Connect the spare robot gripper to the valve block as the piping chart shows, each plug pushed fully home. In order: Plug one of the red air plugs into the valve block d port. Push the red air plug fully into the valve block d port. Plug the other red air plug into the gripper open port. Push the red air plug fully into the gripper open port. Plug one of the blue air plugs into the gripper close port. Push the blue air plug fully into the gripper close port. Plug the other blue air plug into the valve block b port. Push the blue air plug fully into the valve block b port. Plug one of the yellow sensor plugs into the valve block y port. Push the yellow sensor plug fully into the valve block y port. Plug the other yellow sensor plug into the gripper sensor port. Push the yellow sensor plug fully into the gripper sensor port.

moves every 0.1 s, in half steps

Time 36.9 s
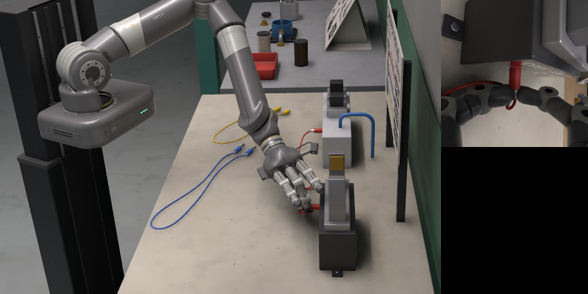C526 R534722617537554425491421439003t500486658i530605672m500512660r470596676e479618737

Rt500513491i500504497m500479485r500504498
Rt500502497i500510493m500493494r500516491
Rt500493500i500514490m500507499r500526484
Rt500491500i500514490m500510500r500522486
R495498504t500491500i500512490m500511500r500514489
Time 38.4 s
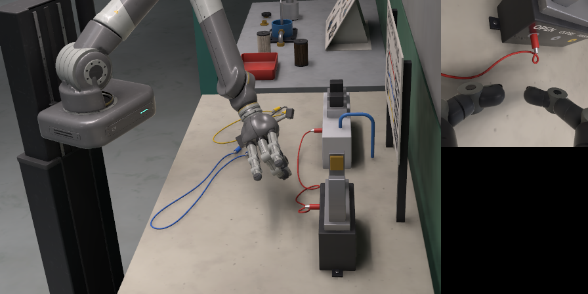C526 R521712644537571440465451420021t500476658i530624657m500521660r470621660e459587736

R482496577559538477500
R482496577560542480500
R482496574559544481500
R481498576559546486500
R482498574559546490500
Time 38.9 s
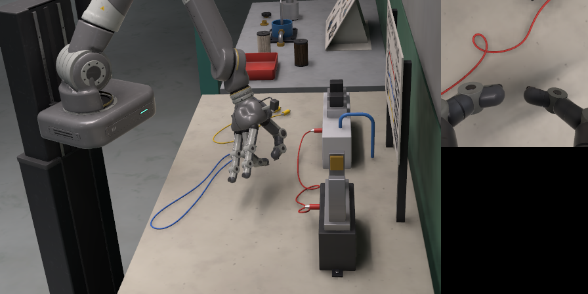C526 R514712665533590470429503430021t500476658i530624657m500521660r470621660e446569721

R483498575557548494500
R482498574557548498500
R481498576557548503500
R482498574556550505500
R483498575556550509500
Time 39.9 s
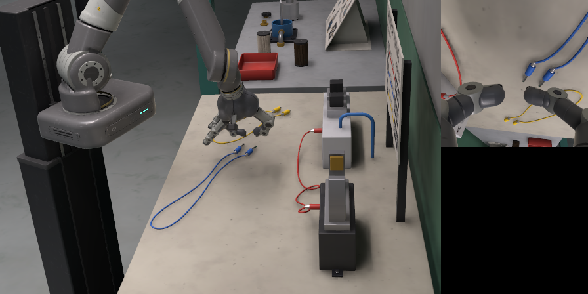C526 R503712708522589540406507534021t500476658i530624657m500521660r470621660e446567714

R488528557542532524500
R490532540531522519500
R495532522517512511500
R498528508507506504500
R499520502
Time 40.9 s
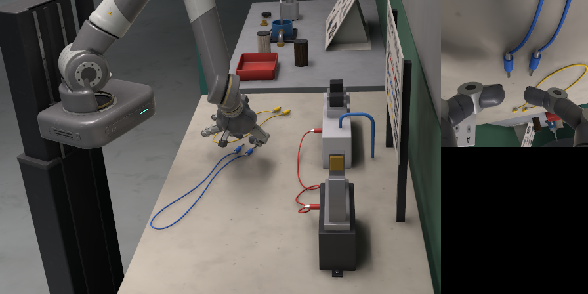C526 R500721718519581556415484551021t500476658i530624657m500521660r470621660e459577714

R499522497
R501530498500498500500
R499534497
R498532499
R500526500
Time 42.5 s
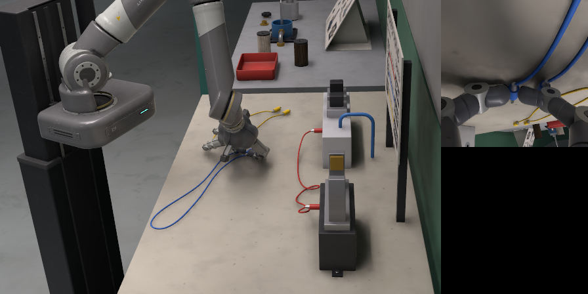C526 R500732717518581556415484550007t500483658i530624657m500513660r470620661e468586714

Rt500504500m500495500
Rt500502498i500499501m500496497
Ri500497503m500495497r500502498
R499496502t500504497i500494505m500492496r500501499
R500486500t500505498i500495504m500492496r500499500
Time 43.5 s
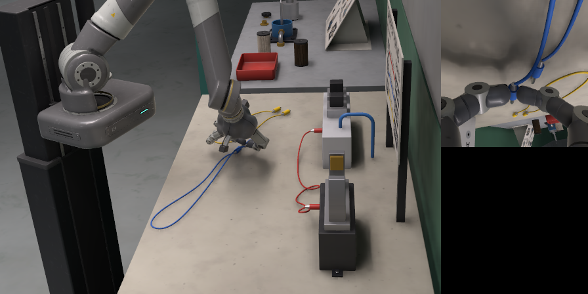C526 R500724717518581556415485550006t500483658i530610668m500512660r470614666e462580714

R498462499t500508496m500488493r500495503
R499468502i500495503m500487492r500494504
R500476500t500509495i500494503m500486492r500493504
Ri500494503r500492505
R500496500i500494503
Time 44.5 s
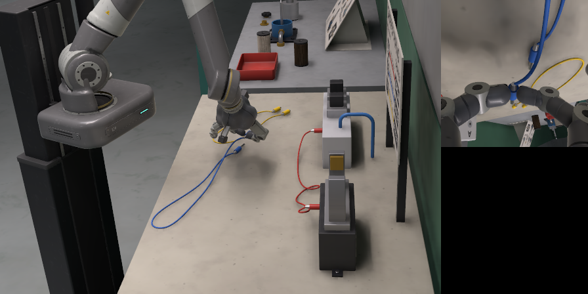C526 R500717717518581556415484550006t500483658i530596676m500512660r470600675e456574712

R502500454504514502500
R503498425507524504500
R507498400509530505500
R507498388511534506500t500510495i500499500m500485491
R507500384512534507500t500511493m500482489
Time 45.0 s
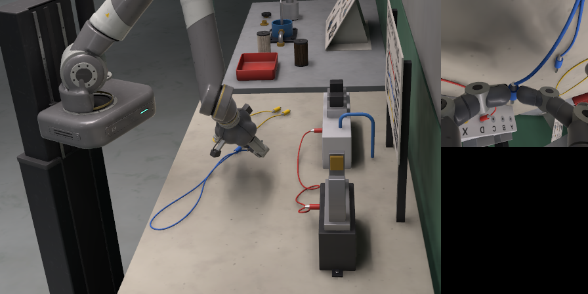C526 R503717692529577556432476569006t500483658i530595676m500513660r470600675e462577701

R508500382514534507500t500513492m500479487
R508500382514534507500t500515491m500477485e528532433
R507498384515534506500t500515490m500476484
R507498384517534507500t500516490i500501500m500475483
R507498384517534507500t500517489i500502499m500474482r500500499
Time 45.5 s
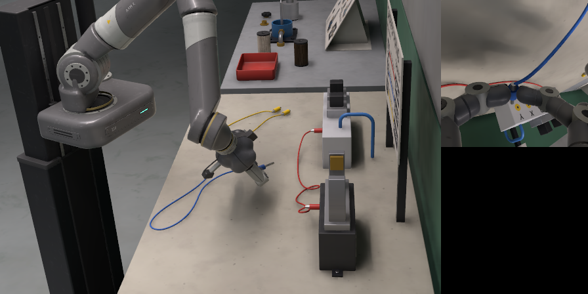C526 R506716660542572556460460582006t500483659i530595676m500512661r470600675e469586681

R509498385518532505500
R509500385520532506500m500473481r500499500
R508500382521532507500t500518488r500497501
R508500382520530504500i500499501m500472480r500496502
R509500385520530504500
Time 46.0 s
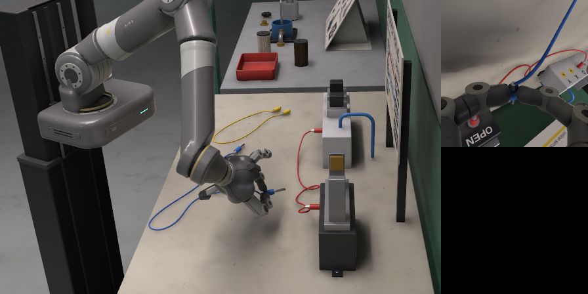C526 R509716631553565555485444581006t500483659i530596675m500512661r470597675e470598659

R510500386522530505500
R519504390523528503500
R527508401523526503500
R535512428517520502500
R538514457511514501500
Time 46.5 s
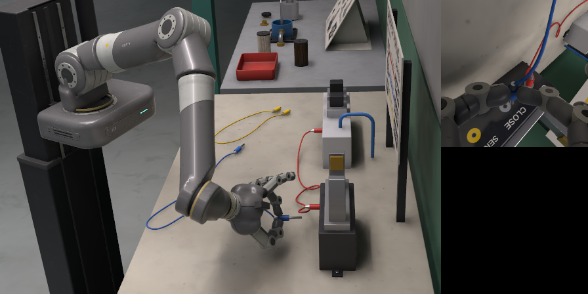C526 R517718602563556554507426567006t500483659i530595676m500512661r470595676e468614641

R537514486504508500500
R531512501
R521508507498502499500
R511504506t500516490i500497501m500476484r500498501
Rt500512493i500495502m500481489r500494502
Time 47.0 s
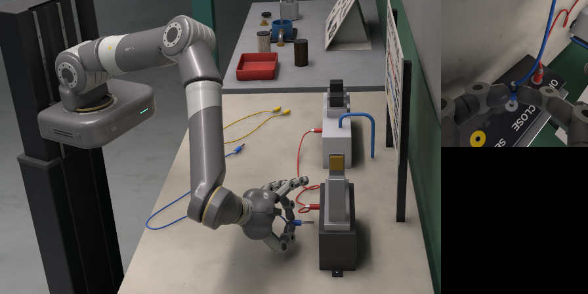C526 R522720602564555553509425566006t500483659i530594677m500512661r470594677e470619640

Rt500509494m500486492r500495502
Ri500499500r500499500
Ri500501499r500502499
hold
R503500499501498503500
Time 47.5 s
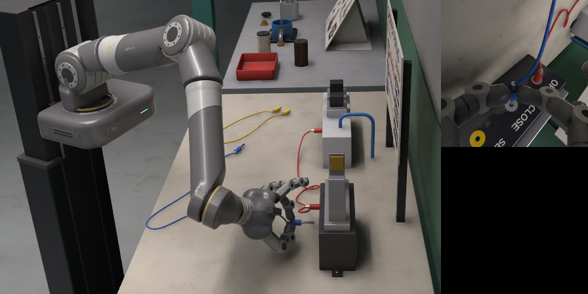C526 R522720602564555553509426566006t500483659i530592677m500512661r470592677e470619641

R505500498i500502499r500502499
R511500497501498503500
R514500498
R517500498
R517500498
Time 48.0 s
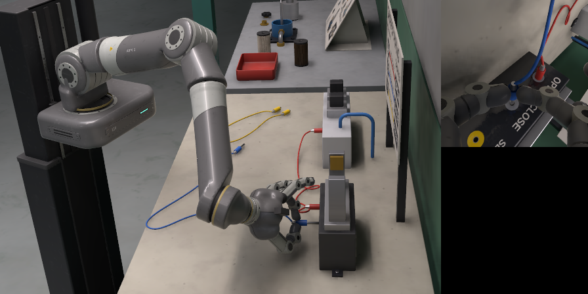C526 R526720601562556555509425566006t500483659i530594676m500512661r470594676e471621641

R517498498
R518498496
R518500496
R518500496t500510494i500501500m500484491
R514500498t500512493m500482489r500501500
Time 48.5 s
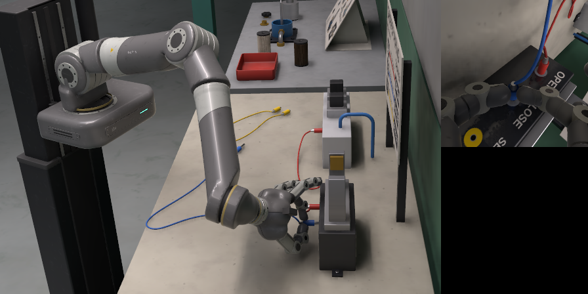C526 R530720601562556555509425566006t500483659i530595676m500513661r470594676e472623641

Rt500513492m500479487
Rt500515490m500477484
Rt500517489m500474482
Rt500513492m500479487
Rt500505497m500492496
R502500501t500499500m500501500
R499500502t500498500m500502500
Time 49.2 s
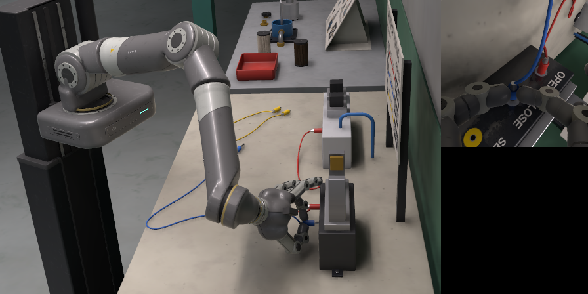C526 R530720601562556554509425566006t500483658i530595676m500513661r470595676e472623641

R495500502t500496500m500504500
R487502502499498502500t500496500m500504500
R482504504501496503500i500504498m500504500r500504498
R487504507501496503500t500500499i500515492m500502500r500516492
R494506508501496503500t500506499i500529481m500494499r500529481
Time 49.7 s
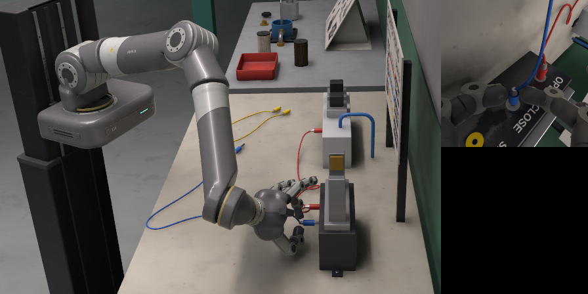C526 R527721602561557556509426566015t500479658i530600674m500517661r470601674e472622641

R499504506m500494499
R502502501t500505500m500494499
R503502499t500504501m500495500
R504502500t500498501m500495500
R512500499t500501499m500495498
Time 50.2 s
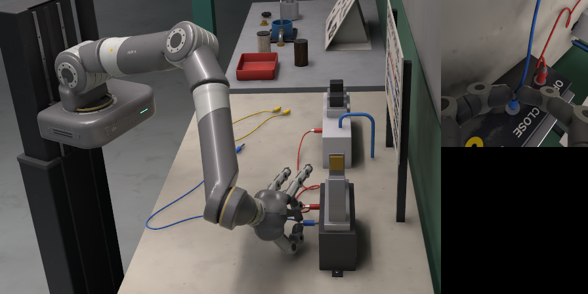C526 R527722602560557556509425566004t500485658i530624657m500513661r470624657e472623641

R517500498t500502498i500497503m500493496r500497503
R524500497500500500500i500496504r500495504
R531498496t500503500i500494505m500493497r500494505
R536496496t500503500m500492497r500495504
R539498495m500491496r500496503e510516507
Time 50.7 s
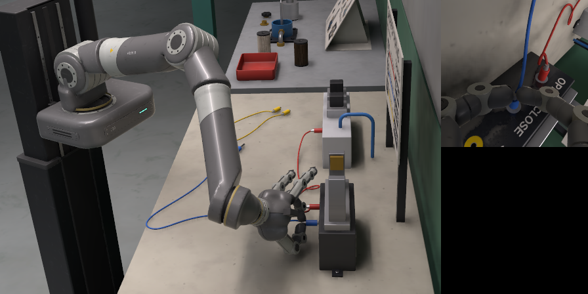C526 R530722602559558556510426566002t500486656i530618662m500512660r470619662e472624641

R526500498t500503499i500496503m500491495r500496503
Ri500496503m500489495r500496503
R521498500t500503499i500496503
R516496499t500504499i500497502m500488494r500497502
R513496500i500497502m500487494r500497502
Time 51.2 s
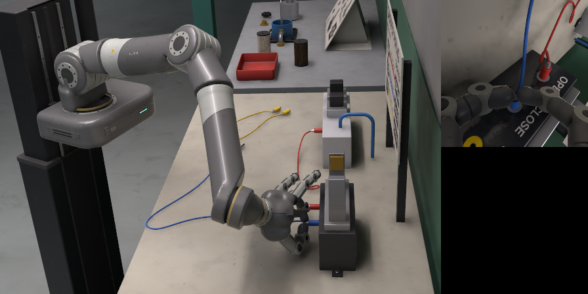C526 R530722602559558556510426566002t500487656i530614666m500513660r470613666e473625642

hold
Rt500505498i500497502m500486492r500498502
hold
R513498500t500506497i500497502m500484491r500497502
R506498501t500507497r500499500
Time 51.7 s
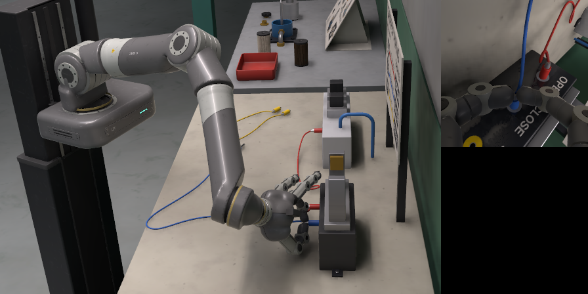C526 R530722602559558556510426566002t500487656i530610668m500512660r470610668e473625642

R496498503i500498501
Rt500503498i500503498m500490494r500505496
Rt500496501i500511492m500502498r500511492
Rt500491502i500515489m500509500r500512491
R497500501t500490502i500512491m500510500r500510492
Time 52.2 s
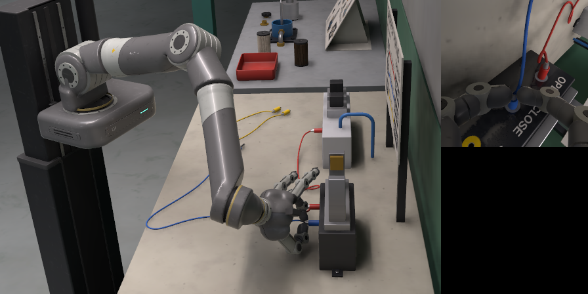C526 R530722602559557556509426566007t500483657i530618662m500514660r470619662e473624642

R495498497t500492501m500509500r500506495
R490492493t500496500i500502498m500504500
R477482483t500499500m500501500
R465472477
R455466479498498499500i500503497
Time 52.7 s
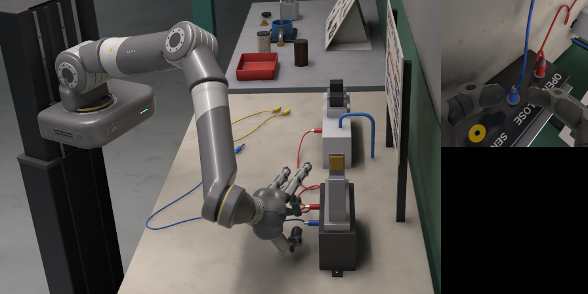C526 R525718599559557556509426566022t500476658i530622660m500522660r470625657e471622640

R453466491496496498500
R458474528490490497500
R466484568484482496500
R476490602480476494500
R479496622479472493500
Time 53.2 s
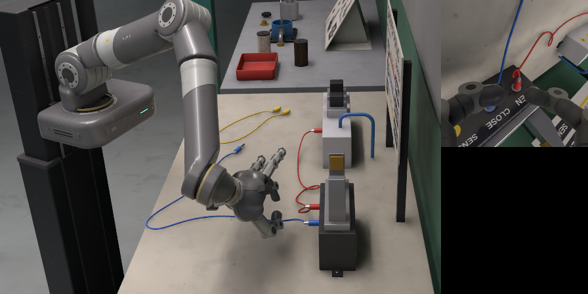C526 R514712610556561556498434575022t500477658i530622659m500522660r470625657e469607647

R479498627479470493500
R480498629479470493500
R480498629480468494500
R479498631480468494500
R478498628480468494500
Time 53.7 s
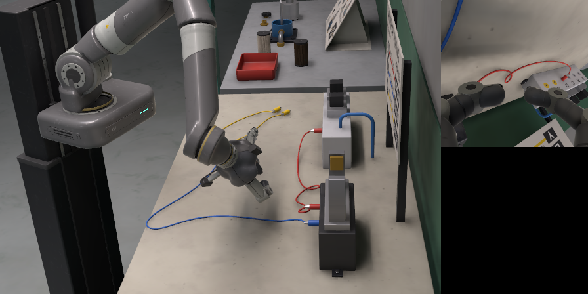C526 R508712641546568556474450582021t500477658i530622659m500522660r470625657e468589670

R478498628483468493500
R480498629483466493500
R480498629483466493500e476458585
R478498628486466493500e471462582
R479498627486466493500e465464574
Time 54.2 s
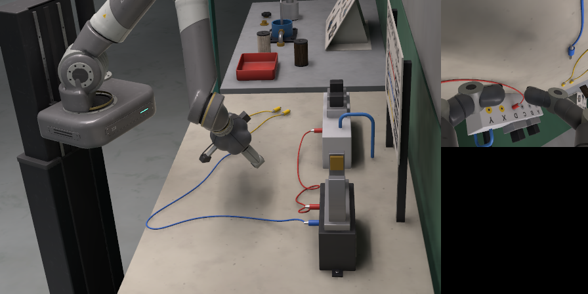C526 R501712677535575556446467577021t500477658i530622659m500522660r470625657e461577692

R479500627488466493500e461466570
R479500627488466493500
R479508622488468493500
R480516616490470493500
R484526591494476495500
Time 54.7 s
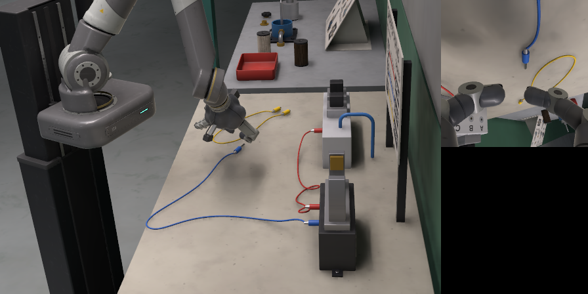C526 R494714714522580556420482557021t500477658i530622659m500522660r470625657e451570710

R489532560496482498500
R493530530498490499500
R499526511
R499516502
R501508498
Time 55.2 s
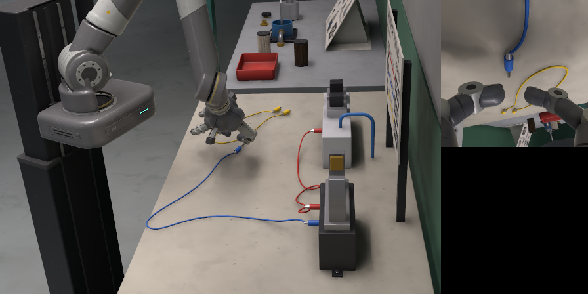C526 R492721723518581556415484551021t500477658i530622659m500522660r470625657e455574715

hold
hold
hold
R500510500
R500522500
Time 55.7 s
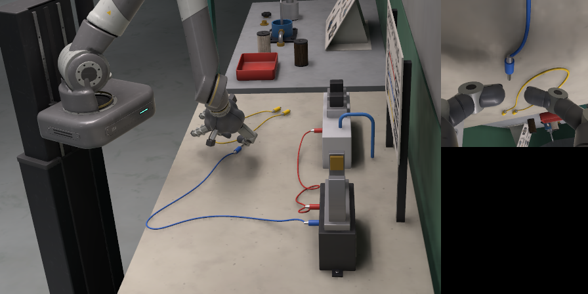C526 R492723723518581556415484551021t500477658i530622659m500522660r470625657e457575715

R500530500
R500532500
R500530500
R500526500
R500522500
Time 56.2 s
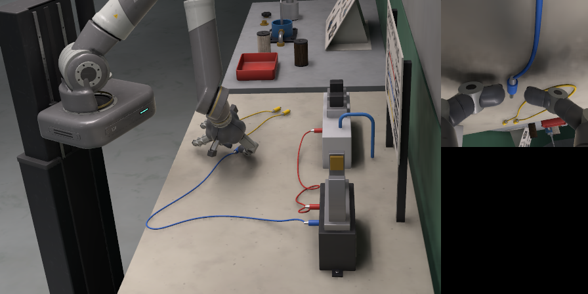C526 R492730723518581556415484551021t500477658i530622659m500522660r470625657e464582716

R500516500
hold
R498502499
Rt500503500i500503497m500496500
Rt500504500
Rm500495500
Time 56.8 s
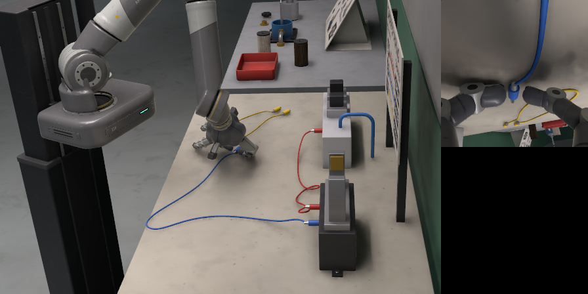C526 R492732723519581556415485551016t500479657i530622660m500519660r470625657e466584716

Rt500503500i500503497m500495500
Rt500503500m500495500
Rm500495500
Rt500503500m500495500
Rt500499500m500500501
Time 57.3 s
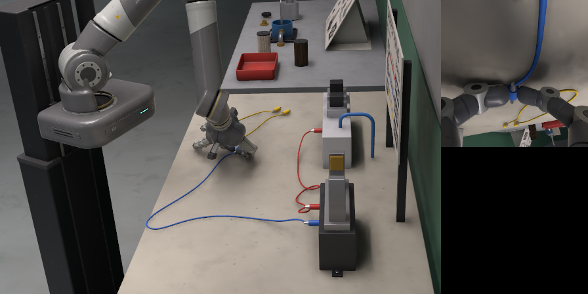C526 R492732723518581556415484551007t500482658i530621660m500513660r470625657e466584716

Rt500502499i500502498m500496498r500498502
R500494500i500501499m500496497r500495504
R502486501t500503499i500501499m500495497r500494505
R500480500t500504499i500500499r500493505e486486506
R498478499t500504498i500499501m500494497r500493505
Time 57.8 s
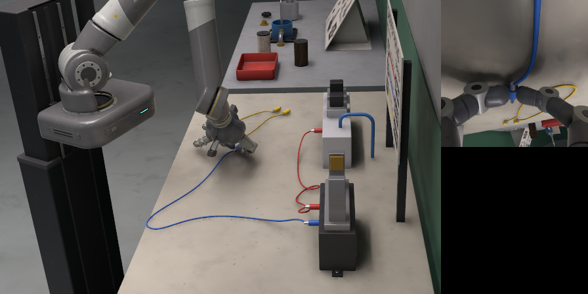C526 R492730723518581556415484551006t500482658i530619662m500512660r470620661e464582716

R500472500t500505498i500499501m500493497r500493505
R500466500i500499500m500492496r500495504
R500462500t500506497i500498501m500491496r500495504
R500464500i500497502m500490495r500493504
R500470500t500507496i500492505r500492505
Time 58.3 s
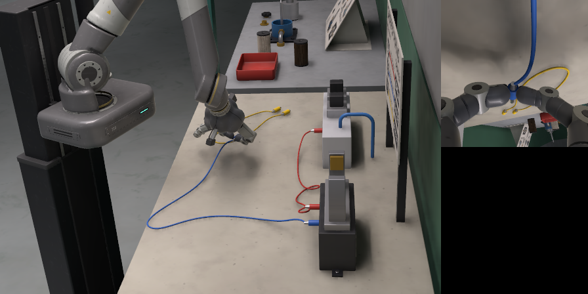C526 R492721723519581556415484551006t500483658i530614665m500512660r470609668e455574715

R500476500t500508496i500492505m500489494r500493504
R500486500i500492505m500488493r500494504
Ri500492505m500487493r500494503
Rt500509495i500492504m500486492r500494503
hold
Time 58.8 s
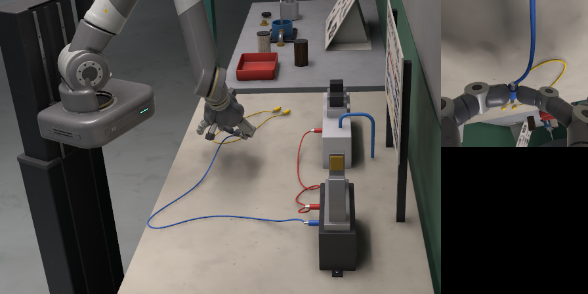C526 R492717723518581556415484551006t500483658i530603672m500512660r470600674e452571714

Ri500495502r500496502
R505500503502504501500i500496502
R512498507502510501500
R528498515504524505500
R546496524510540507500
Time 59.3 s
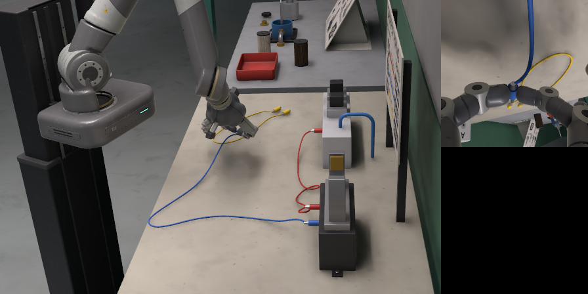C526 R495717725522580555421482558006t500483658i530596676m500512660r470596676e452572716

R560496532513552509500t500510494i500499500m500485491r500499500
R567496535518558509500t500512493m500482489
R570496539522560509500t500513492m500480488
R573496538525560509500i500501500m500479487r500501500e503516538
R573496538528558508500t500514491i500502499m500478486r500502499e506520537
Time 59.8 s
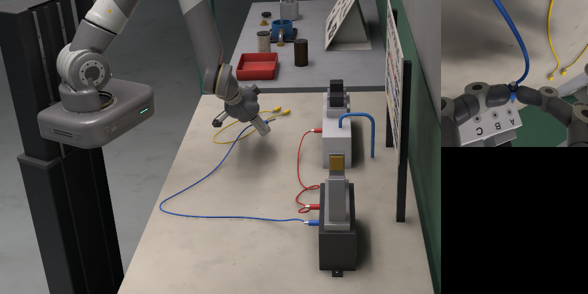C526 R514716735543574552463462585006t500483658i530595676m500512661r470595676e453575724

R573496541530556507500t500515491i500503499r500503499e512522533
R581500540533554506500i500503499m500477485r500503498e519528533
R585506540534550504500t500516490i500503499r500503499
R581512536528538503500m500476484
R569514527520526501500t500516489m500475483
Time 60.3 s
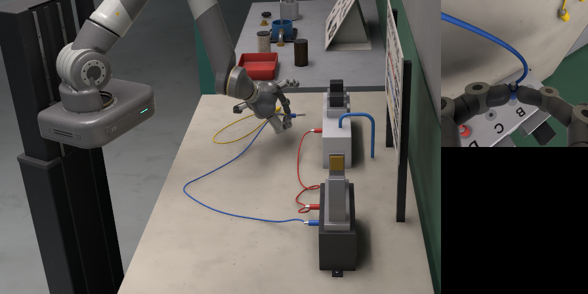C526 R536717746561563547506437577006t500483659i530599674m500512661r470599674e458583731

R552514518510514498500t500517489i500499500m500474482r500499500
R535514511503506499500
R520510506t500517488i500498501m500473481r500498501
R509504500t500516489i500498501m500475483r500497501
R503500499t500513492i500495502m500479487r500495502
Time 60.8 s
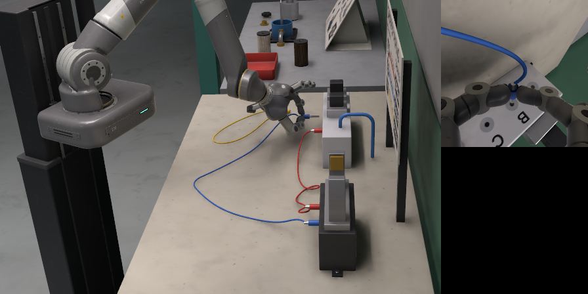C526 R545720749564561546512433574005t500483659i530597675m500512661r470597675e462588733

Rt500510494i500494503m500485491r500494503
Rt500509494i500496502m500486492r500497502
Ri500499500r500499500
Ri500501499r500501499
R503500499
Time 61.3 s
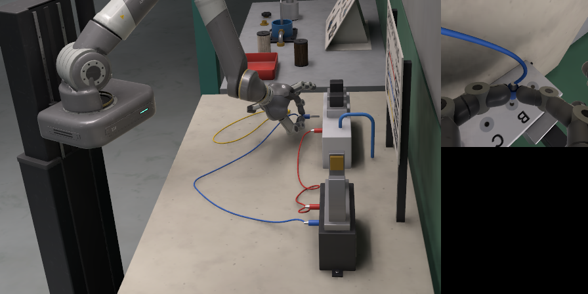C526 R545720749564561546511433574006t500483658i530592677m500512661r470592677e462588733

R505500498501500498500e502506505
R508500497e502506505
R513500498
R516498495
R516498495
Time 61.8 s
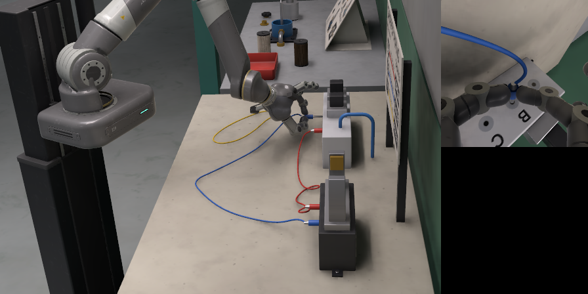C526 R547720749565561546511433573006t500483658i530593676m500512661r470593676e463589733

R517498498
R519500499
R518500496
R518498496t500510494i500501500m500484491r500501500e510500485
R515498497t500512493m500482489
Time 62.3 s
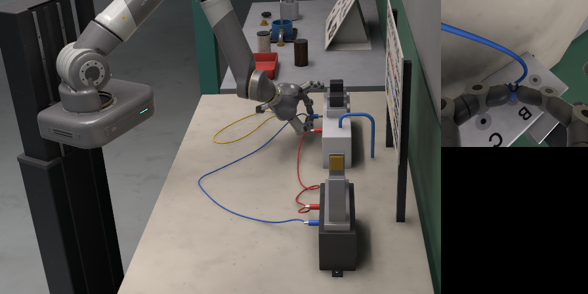C526 R552720748565561546511433573006t500483658i530593676m500512661r470593676e465590731

R508500497t500513492m500479487
Rt500515490m500477484
Rt500516489m500474482
Rt500513492m500479487
R503500499t500505497m500492496
R500500500t500499500m500501500
